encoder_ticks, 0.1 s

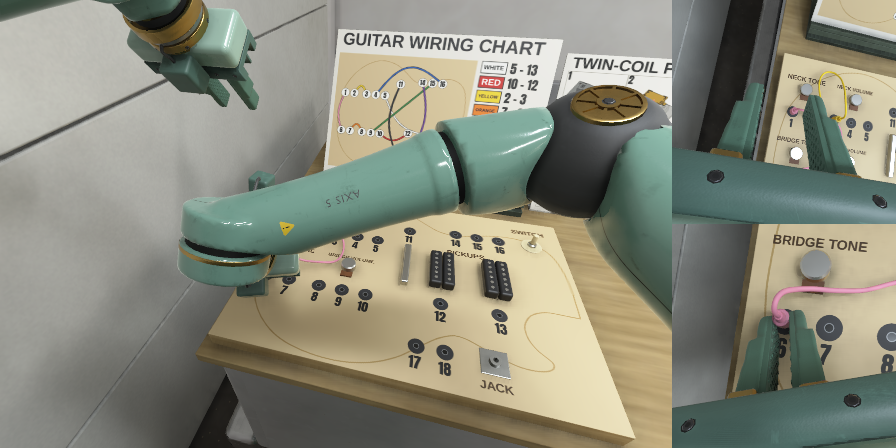R joints 112 -4 -106 94 -144 92 -106, 524 91 48, 58 3 -82, 6 -100 0, 10. L joints 123 32 -87 93 107 -90 73, 631 112 265, 61 -18 -77, -28 -96 0, 32. Torso joints 250. Base. Head -2 40. Camera 189 -3 414, 77 -3 -64, -4 -100 0
3327,2007,841,3118,414,3091,840,10,3444,2417,1061,3102,3262,1024,2881,32,250,0,0,2048,2024,2503

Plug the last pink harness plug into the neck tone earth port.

3313,2008,845,3115,404,3096,834,0,3442,2417,1060,3101,3262,1025,2880,32,251,0,0,2048,2023,2503
